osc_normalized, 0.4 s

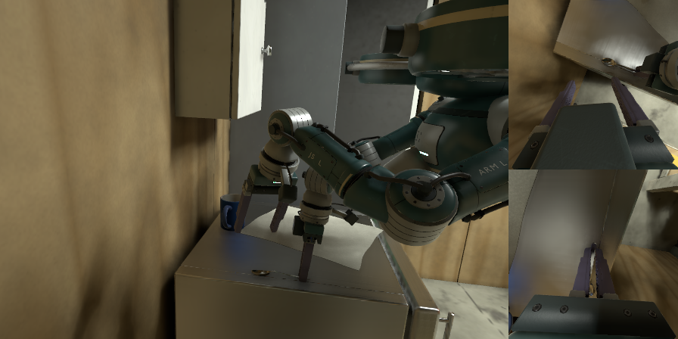R 356 28 13, 9 1 -100, -8 100 0, 8. L 457 105 153, 25 -30 -92, -88 -47 -9, 66. Camera 369 720 422, 15 -96 -24, -98 -17 4

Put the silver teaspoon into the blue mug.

[0.024, -0.029, 0.195, -0.016, -0.023, 0.056, 1.00, 0.000, 0.000, 0.000, 0.000, 0.000, 0.000, -0.64]
